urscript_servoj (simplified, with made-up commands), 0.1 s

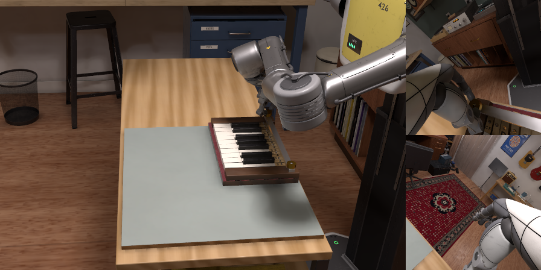R joints 92 70 -31 81 -103 110 -153, 594 -319 593, 0 0 -100, 100 0 0, 104, tips 9 -10 133, 25 112 135, 7 113 135, -11 113 131. L joints 73 14 -81 113 97 -62 -46, 315 -166 67, 0 -1 -100, 88 48 -1, 7, tips 17 -35 122, 18 -68 124, 7 -48 68, -11 -47 61. Torso joints 785. Camera 1038 1061 810, -33 -79 -51, -93 37 3
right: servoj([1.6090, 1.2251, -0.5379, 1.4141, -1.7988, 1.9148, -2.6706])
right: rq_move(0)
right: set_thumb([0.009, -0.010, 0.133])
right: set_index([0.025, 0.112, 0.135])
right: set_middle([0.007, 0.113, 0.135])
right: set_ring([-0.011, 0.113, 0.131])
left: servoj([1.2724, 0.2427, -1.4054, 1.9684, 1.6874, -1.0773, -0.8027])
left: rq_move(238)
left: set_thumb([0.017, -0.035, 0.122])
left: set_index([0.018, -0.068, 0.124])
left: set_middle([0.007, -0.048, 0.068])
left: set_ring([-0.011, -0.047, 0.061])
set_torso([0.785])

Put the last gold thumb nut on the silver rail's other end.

right: servoj([1.6113, 1.2224, -0.5391, 1.4128, -1.7996, 1.9159, -2.6695])
left: servoj([1.3275, 0.1214, -1.3767, 1.7921, 1.9058, -1.3443, -1.2924])
left: rq_move(255)
left: set_thumb([0.018, -0.047, 0.118])
left: set_index([0.020, -0.054, 0.118])
left: set_middle([0.007, -0.048, 0.069])
